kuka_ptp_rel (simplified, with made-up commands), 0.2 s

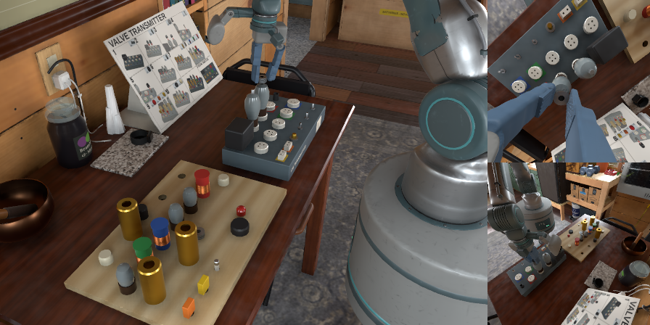R joints 22 37 94 6 47 16, 592 -200 185, 6 6 -100, 67 74 9, 24. Torso joints 184. Camera -32 693 696, 48 -64 -59, -80 -60 0

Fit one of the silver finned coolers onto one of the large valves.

PTP_REL {A1 0.09, A2 0.45, A3 0.14, A4 0.07, A5 -0.58, A6 -0.19}
GRIP(16.2)
